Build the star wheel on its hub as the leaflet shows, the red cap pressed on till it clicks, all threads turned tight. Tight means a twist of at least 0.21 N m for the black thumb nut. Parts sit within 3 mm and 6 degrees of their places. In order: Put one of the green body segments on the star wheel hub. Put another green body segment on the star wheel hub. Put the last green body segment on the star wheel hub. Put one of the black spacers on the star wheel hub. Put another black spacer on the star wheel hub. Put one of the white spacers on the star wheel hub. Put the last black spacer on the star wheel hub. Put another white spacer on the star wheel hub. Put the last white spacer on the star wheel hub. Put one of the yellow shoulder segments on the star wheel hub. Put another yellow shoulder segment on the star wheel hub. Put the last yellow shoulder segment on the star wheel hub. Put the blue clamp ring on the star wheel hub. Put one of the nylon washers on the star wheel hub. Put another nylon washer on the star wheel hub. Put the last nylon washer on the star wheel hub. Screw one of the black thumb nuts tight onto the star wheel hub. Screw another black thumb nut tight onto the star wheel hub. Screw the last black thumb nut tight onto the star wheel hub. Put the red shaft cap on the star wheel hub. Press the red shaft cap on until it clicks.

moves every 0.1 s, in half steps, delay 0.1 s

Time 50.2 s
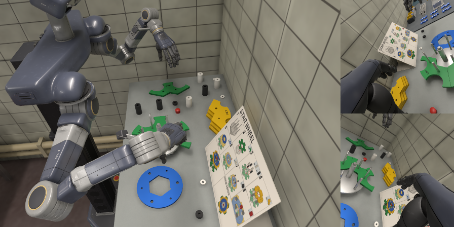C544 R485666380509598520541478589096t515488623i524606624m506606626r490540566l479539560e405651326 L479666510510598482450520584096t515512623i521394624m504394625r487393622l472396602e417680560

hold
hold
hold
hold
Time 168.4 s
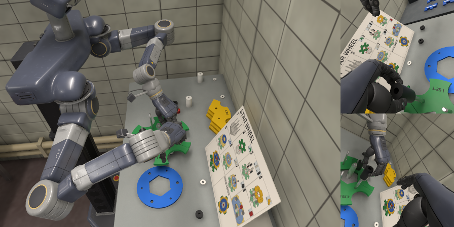C544 R485665381509598520541479589096t515488623i524606624m506606626r490540566l479539560e405651326 L479691427500600500426500567025t515474624i524434625m506433625r490458556l478459551e479633521

hold
hold
L499500506
hold
hold
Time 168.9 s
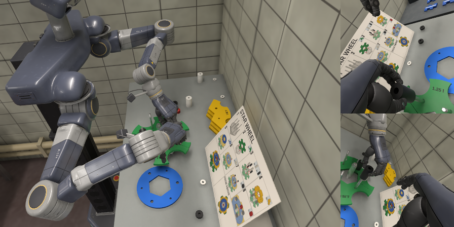C544 R485665381509598520541479589096t515488623i524606624m506606626r490540566l479539560e405651326 L479691427500600500426500567025t515474624i524434625m506433625r490458556l478459551e479633521

hold
hold
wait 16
L496510501499500498500
L494522502501500497500e501510494
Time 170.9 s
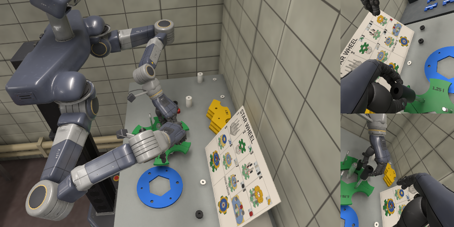C544 R485665381509598520541479589096t515488623i524606624m506606626r490540566l479539560e405651326 L479691427500600500426500567025t515474624i524434625m506433625r490458556l478459551e479633521

L494522502501500497500e501508494
L497516502e501504497
L497514502
L497514502
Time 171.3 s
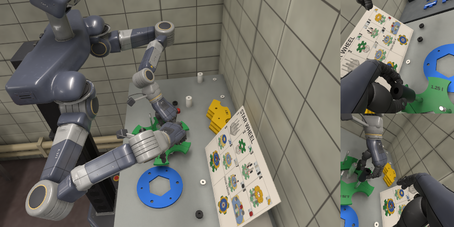C544 R485666381509598520541479589096t515488623i524606624m506606626r490540566l479539560e405651327 L478696427501600500426501567025t515474624i524434625m506433625r490458556l478459551e479634520

hold
L497502502
hold
hold
hold
